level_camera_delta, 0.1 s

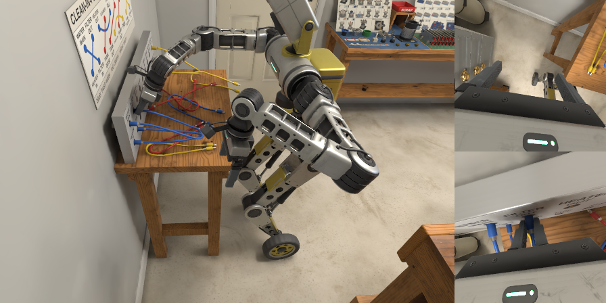R -308 651 903, -52 85 -4, -7 0 100, 15. L 23 579 550, -19 98 -3, -15 0 99, 110. Base. Camera 1590, 3 69 73, 100 -4 0

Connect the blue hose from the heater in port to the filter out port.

R502500501500500500485 L500500500 B500500500
